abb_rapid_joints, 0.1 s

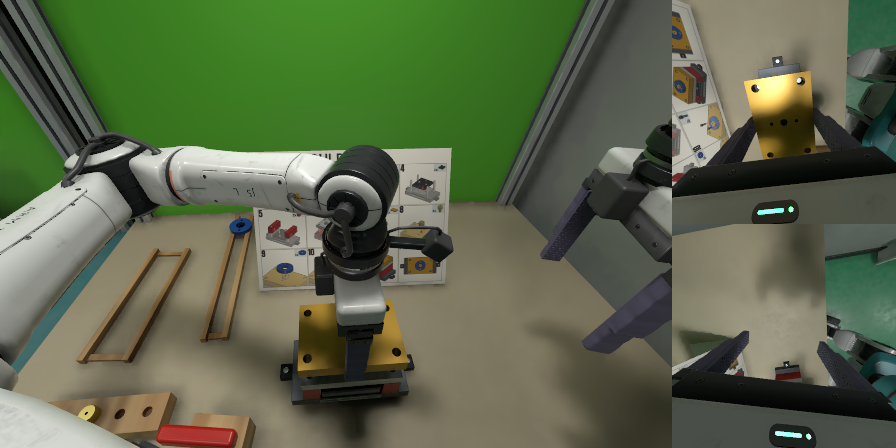R joints 111 38 -96 97 -72 95 -41, 461 -170 220, 0 0 -100, -99 -16 0, 128. L joints 85 32 -80 121 -90 98 25, 349 91 120, 0 0 -100, -90 -44 0, 100. Torso joints 382. Base. Camera 149 32 510, 71 29 -64, 38 -93 0
T_ROB_R: MoveAbsJ [111.3,37.9,-96.2,96.8,-72.5,95.0,-40.7], vmax, fine, tool0;
T_ROB_R: g_MoveTo 128.0;
T_ROB_L: MoveAbsJ [85.2,31.6,-80.4,121.0,-90.0,98.4,25.3], vmax, fine, tool0;
T_ROB_L: g_MoveTo 100.0;
Set_torso [381.6];
Set_base [0.0,0.0,0.0];

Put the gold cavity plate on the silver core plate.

T_ROB_R: MoveAbsJ [111.3,38.0,-96.1,97.0,-72.5,94.9,-40.6], vmax, fine, tool0;
T_ROB_L: MoveAbsJ [84.5,31.7,-81.0,121.1,-91.0,97.8,25.2], vmax, fine, tool0;
T_ROB_L: g_MoveTo 89.9;
